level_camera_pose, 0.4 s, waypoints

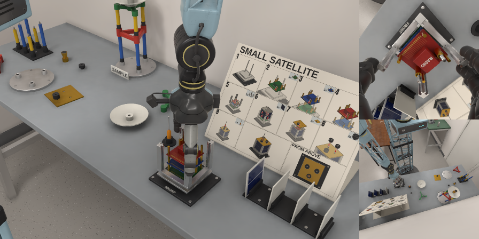R 24 641 774, -2 100 5, 0 -5 100, 130, tips 0 -79 176, 30 74 179, 0 75 178, -30 108 169. Base. Camera 774, 0 59 81, 100 0 0
R506660444498600505500495600130t500500500i500500500m500500500r500500500 B500500500

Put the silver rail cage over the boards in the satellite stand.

R506660445500600501503499600116t500511503i500491501m500491502r500490505
